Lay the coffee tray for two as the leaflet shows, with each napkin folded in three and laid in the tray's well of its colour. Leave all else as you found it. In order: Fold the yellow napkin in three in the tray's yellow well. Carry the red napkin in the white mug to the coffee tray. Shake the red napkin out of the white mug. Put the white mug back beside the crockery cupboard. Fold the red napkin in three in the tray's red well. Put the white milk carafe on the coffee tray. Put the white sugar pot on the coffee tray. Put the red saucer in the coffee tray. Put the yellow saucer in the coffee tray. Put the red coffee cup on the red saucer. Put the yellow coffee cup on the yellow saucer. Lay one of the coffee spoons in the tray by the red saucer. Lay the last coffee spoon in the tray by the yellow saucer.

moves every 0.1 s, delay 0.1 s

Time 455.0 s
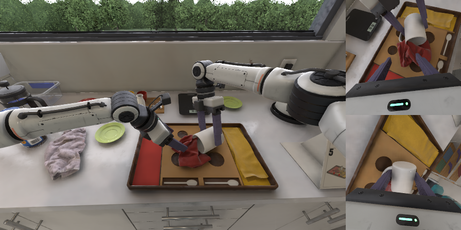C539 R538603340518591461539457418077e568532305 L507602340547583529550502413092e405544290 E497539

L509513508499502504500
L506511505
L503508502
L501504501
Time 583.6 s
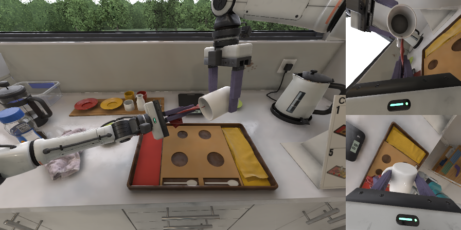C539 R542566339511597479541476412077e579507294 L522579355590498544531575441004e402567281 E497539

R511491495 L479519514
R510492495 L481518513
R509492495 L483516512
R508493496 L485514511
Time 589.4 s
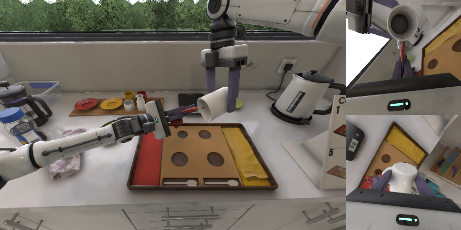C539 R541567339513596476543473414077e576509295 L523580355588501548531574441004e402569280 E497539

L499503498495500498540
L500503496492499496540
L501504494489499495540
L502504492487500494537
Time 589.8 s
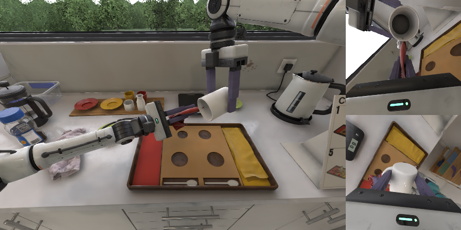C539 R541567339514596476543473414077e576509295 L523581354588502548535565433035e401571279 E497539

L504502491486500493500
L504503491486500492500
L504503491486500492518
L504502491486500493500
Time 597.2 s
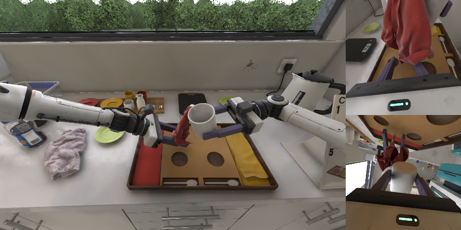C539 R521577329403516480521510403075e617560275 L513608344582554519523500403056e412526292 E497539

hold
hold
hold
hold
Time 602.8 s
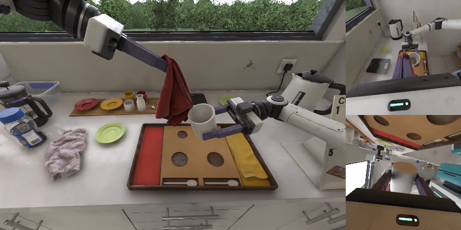C539 R522580328403516480522510403075e619563275 L501534336582554520523501403002e400493263 E497539

hold
hold
hold
hold
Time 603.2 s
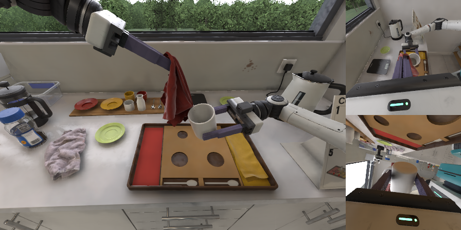C539 R522580328403516480522510403075e619563275 L502533336582554520523501403002e400493263 E497539

hold
hold
hold
hold
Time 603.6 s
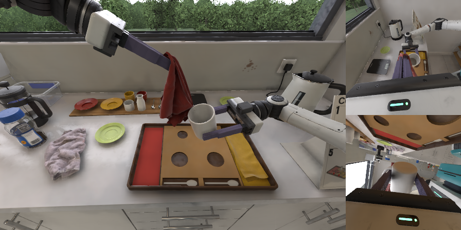C539 R522580328403516480522510403075e619563275 L502533336582554520523501403002e400493263 E497539

hold
hold
hold
hold
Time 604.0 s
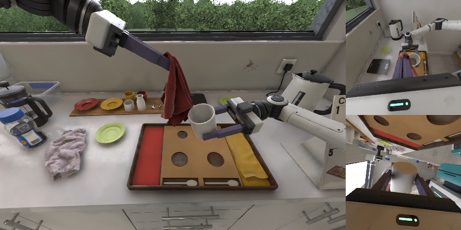C539 R522580328403516480522510403075e619563275 L502533336582554520523501403002e400493263 E497539

hold
hold
hold
hold
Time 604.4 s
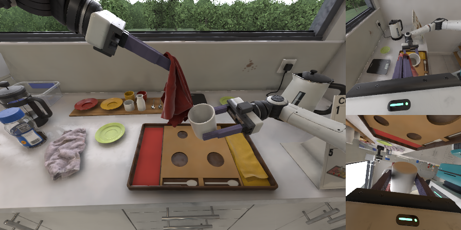C539 R522580328403516480522510403075e619563275 L502533336582554520523501403002e400493263 E497539

hold
hold
hold
hold
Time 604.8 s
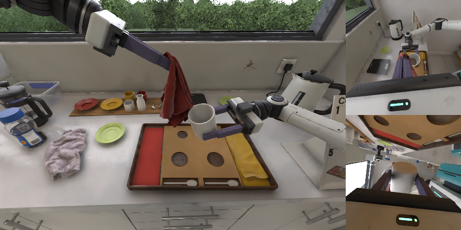C539 R522580328403516480522510403075e619563275 L502533336582554520523501403002e400493263 E497539

hold
hold
R501501500 L499498500
R501502499e499506499 L498496500
R501502499e499508499 L498495500
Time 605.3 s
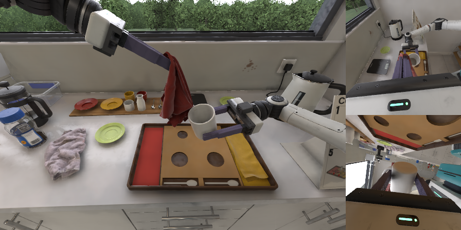C539 R522580328403516480522510403075e619564275 L501532336582554520523501403002e400493263 E497539

R501502500e499506499 L498495499
R502502500e499505499 L498495499
R502503500e499505499 L498495500500500500500
R502503500500500500500e499505499 L497495500
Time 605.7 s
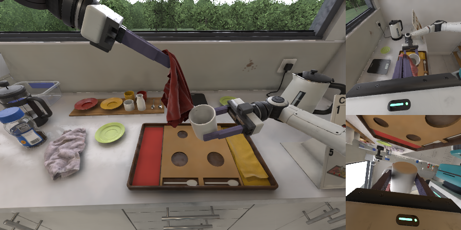C539 R521579329403515480522510403075e617564275 L499528337582554519522501403002e398490264 E497539

R502504500e498506499 L497495500
R502504500e499505498 L497494500
R502504500e499505498 L498494500
R503505500e499505498 L498493500
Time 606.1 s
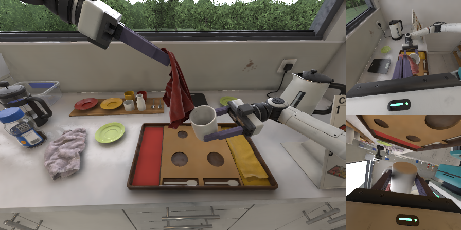C539 R522580329403515480522511403075e616566274 L499527337581555519522501403002e399490263 E497539

R503505500e499505498 L497493500
R503506500e499505498 L496492500
R503507500e499505498 L496491501
R504507500e499505498 L497491501
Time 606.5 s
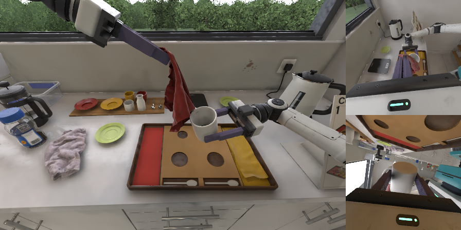C539 R523582328403514479522512403075e617571273 L499529336581556519522501403002e400492262 E497539

R504508500e500505498 L497490501
Re500503498
hold
hold
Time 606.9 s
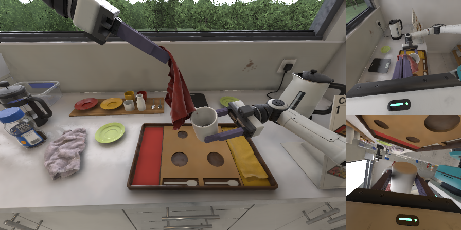C539 R524582328403514479523512403075e616572273 L499528336581556519522501403002e400491262 E497539

hold
hold
hold
hold
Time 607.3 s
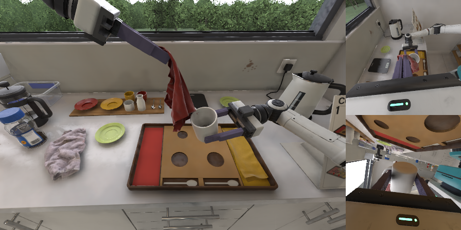C539 R524583328403514479523512403075e616573273 L499528336581556519522501403002e400491262 E497539

hold
hold
hold
hold
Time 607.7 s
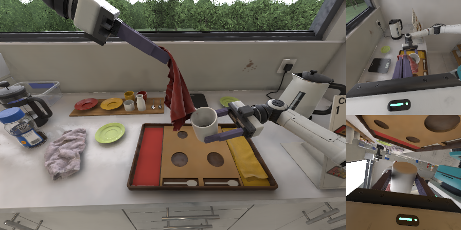C539 R524583328403514479523512403075e616573273 L499528336581556519522501403002e400491262 E497539

hold
hold
hold
hold
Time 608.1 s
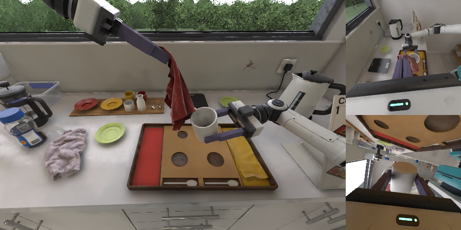C539 R524583328403514479523512403075e616573273 L499528336581556519522501403002e400491262 E497539

hold
hold
hold
hold
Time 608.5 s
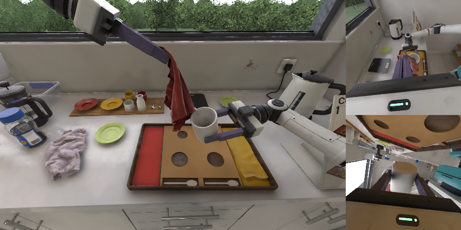C539 R524583328403514479523512403075e616573273 L499528336581556519522501403002e400491262 E497539

hold
hold
hold
hold
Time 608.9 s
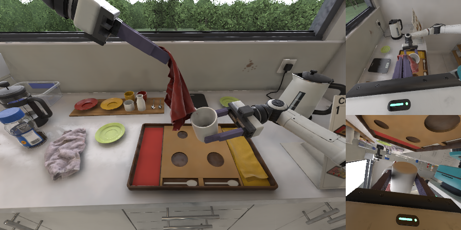C539 R524583328403514479523512403075e616573273 L499528336581556519522501403002e400491262 E497539

hold
hold
hold
hold
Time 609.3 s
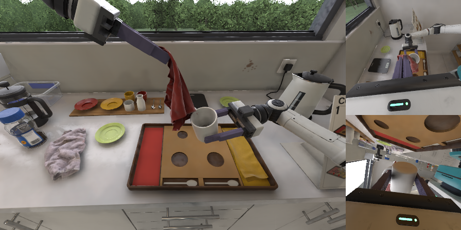C539 R524583328403514479523512403075e616573273 L499528336581556519522501403002e400491262 E497539

hold
hold
hold
hold
R504508501 L496490500
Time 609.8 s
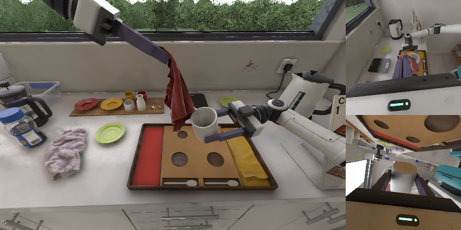C539 R524583328403514479523512403075e616573273 L499528336581556519522501403002e400491262 E497539

R504509501 L495488500
R504510500 L495486501
R505511500 L495485501
L495484501
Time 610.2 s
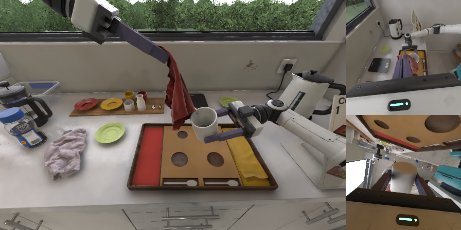C539 R524583328403513479523513403075e616573273 L498528336580557518522500402002e401491261 E497539

R506512500 L494483502
R506514500 L494482502
L494481502
R507515500 L493480502
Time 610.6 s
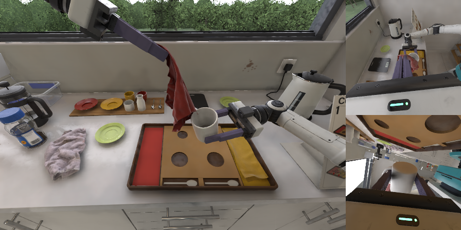C539 R524583328403512479523514404075e615573273 L497527335580558518522500402002e401491261 E497539

R508516500 L493479502
R508518501 L493478502
R508519501 L493477502
R508519500 L492476503
